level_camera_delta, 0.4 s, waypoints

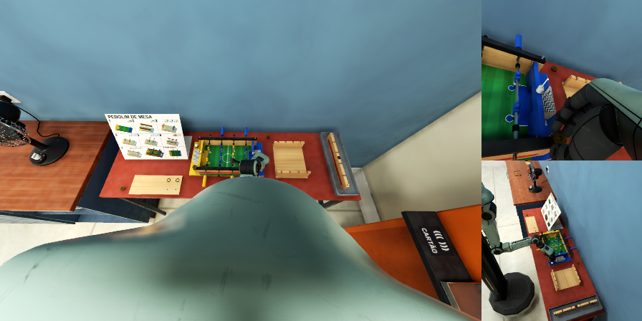R 90 837 400, 0 100 0, 58 0 81, 17, tips 17 37 148, 32 72 150, 8 75 150, -13 51 68. Base. Head 10 62. Camera 944, 0 88 47, 100 0 0

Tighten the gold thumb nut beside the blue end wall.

R500500501499560500484t506509498i499496499m499494498r500501500 B500500500 E500500
